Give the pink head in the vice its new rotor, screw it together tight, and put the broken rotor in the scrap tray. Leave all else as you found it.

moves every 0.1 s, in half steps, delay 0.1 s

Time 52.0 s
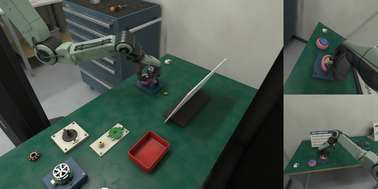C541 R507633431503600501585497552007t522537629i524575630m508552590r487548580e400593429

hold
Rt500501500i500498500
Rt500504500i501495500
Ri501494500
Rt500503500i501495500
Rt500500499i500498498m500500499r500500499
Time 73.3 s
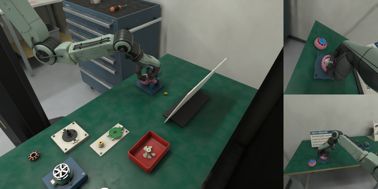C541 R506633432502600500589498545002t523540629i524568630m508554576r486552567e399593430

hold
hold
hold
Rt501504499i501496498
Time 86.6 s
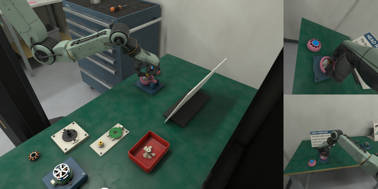C541 R506630431502600500598498520004t523539628i524569630m508554576r486552568e396595432

R500482500t500495500i499504500
R500466500t500492502i499510500m500499506r500498505
R500462500t500490502i499512500m500498509r501497508
R500468500t499491501i498511500m500498509r501497508
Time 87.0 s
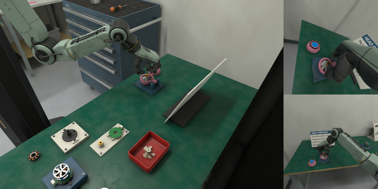C541 R506625431502600500598498521014t523532629i523577630m508553579r486550571e396594432

R500482500t499495499i499507500m500500507r500499506
Rt499499499m500501505r500500504
R500500500t500501499i500501500
hold
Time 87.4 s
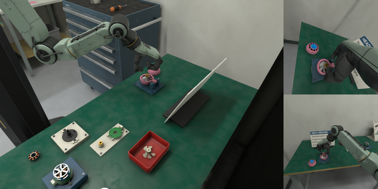C541 R506621431502600500598498521024t522526629i522586630m508553589r487549579e398594432

hold
Rt500498504i500504506m499500505
Rt500488515i501516517m498502525
Rt500474519i503529518m498527549
Rt500468513i504528510m500564551
Rt499474503i507519501m502560530
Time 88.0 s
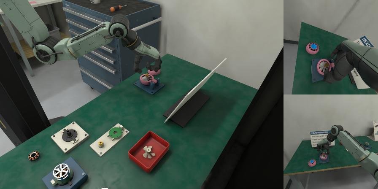C541 R506621431502600500598498521049t522513644i523606648m506558620r487549579e398594432

Rt497487499i506508499m502540508
Rt498495499m501518500
Ri501501500
hold
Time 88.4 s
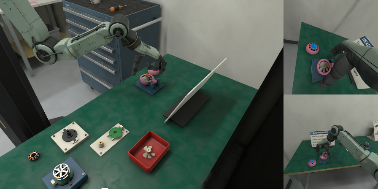C541 R506621431502600500598498521115t520487648i531625649m508622650r487549579e398594432

R500500500500498500500t500506501i500498501m500498500
R500500500500486500500t500509501i500495501m500494500
R499502498500474500500t499511501i500492500m500491500
R497502499500468500500t499511500i500491500m500490500
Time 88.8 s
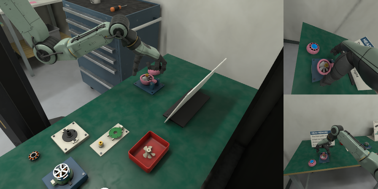C541 R506621431502600500597498525110t520493649i530622650m508622650r487549579e398594432

R500502500500466500500t500511500i500491499m500489500
R500502500500468500500t500510500i500491500m500489500
R498502501500468500500t500510500i500491500m500489500
R500502500502468499500t500511500i500490500m500490500
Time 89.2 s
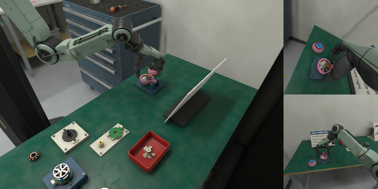C541 R506622431503600500587498549082t520507649i530609650m508608650r487549579e402592429

R500502500503468501500t500510500i500489500m500490500
R498502501501468502500t500509500i500489500m500490500
R500500500500468500500t500508500i500490500m500489500
R499502498500468500500t500508500i500490500m500489500
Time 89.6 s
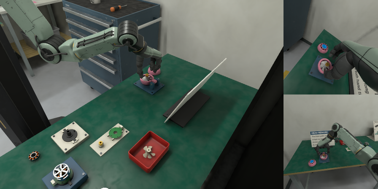C541 R506623432502600501572497569056t519520649i530595650m508595650r487549579e407590427

R499502498500468500500t500509500i500490500m500489500
R500502500501468502500t500510500i500489500m500494500
R500502500501470502500t500503500i500495500m500495500
R500502500500470500500t500504500i500496500m500496500
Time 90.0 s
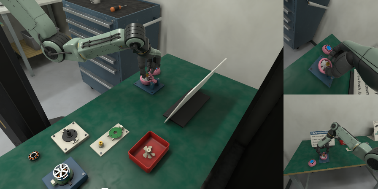C541 R507623432502600502552497585032t519530649i530582650m508582650r487549579e413586424

R500504500500468500500t500502499m500498499
R500504500500474500500t501507498i500496499m500497499r500500498
R498508501500482500500t500500499i500499500m500499500r500500501
R500508500500490500500t500502500i500499500m500498500r500499500
